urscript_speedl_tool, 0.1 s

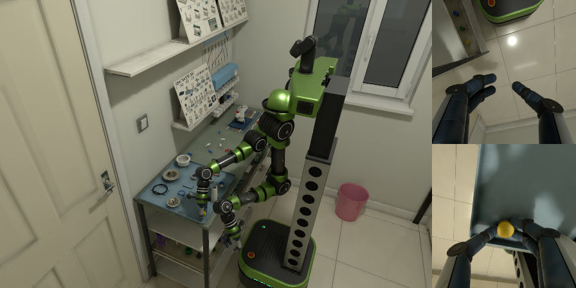R -71 1173 1075, 0 100 4, 11 -4 99, 21, tips 0 -19 145, 12 20 147, -12 19 147. L 80 1217 894, 0 100 0, 68 0 -73, 26, tips 0 22 146, 12 -21 146, -12 -21 146. Base. Camera 1980, 0 56 83, 100 0 0

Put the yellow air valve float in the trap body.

speedl(in_tool([0.000, 0.000, 0.000, 0.00, 0.00, 0.00]), a=5) # right
rq_move(242) # right
set_thumb([0.000, 0.000, 0.000]) # right
set_index([0.000, 0.000, 0.000]) # right
set_middle([0.000, 0.000, 0.000]) # right
speedl(in_tool([0.000, 0.000, 0.000, 0.00, 0.00, 0.00]), a=5) # left
rq_move(202) # left
set_thumb([0.000, 0.000, 0.000]) # left
set_index([0.000, 0.000, 0.000]) # left
set_middle([0.000, 0.000, 0.000]) # left
set_base([0.000, 0.000, 0.00])
